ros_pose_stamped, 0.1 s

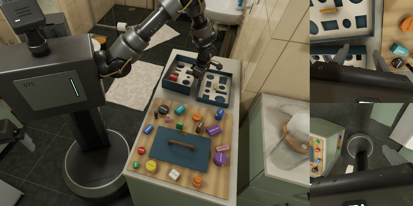R 371 -110 330, 0 0 -100, 0 -100 0, 110. L 55 675 113, 1 0 -100, 60 -80 1, 65. Camera 741 224 868, -62 18 -77, 28 96 0
right_pose: {position: {x: 0.3710, y: -0.1098, z: 0.3304}, orientation: {x: -1.000, y: 0.000, z: 0.000, w: 0.000}}
right_gripper: {position: 0.1100}
left_pose: {position: {x: 0.0548, y: 0.6755, z: 0.1133}, orientation: {x: 0.949, y: 0.314, z: 0.003, w: 0.002}}
left_gripper: {position: 0.0650}

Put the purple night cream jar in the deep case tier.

right_pose: {position: {x: 0.3711, y: -0.1095, z: 0.3304}, orientation: {x: -1.000, y: 0.000, z: 0.000, w: 0.000}}
left_pose: {position: {x: 0.1064, y: 0.6905, z: 0.1119}, orientation: {x: 0.959, y: 0.285, z: 0.002, w: 0.003}}
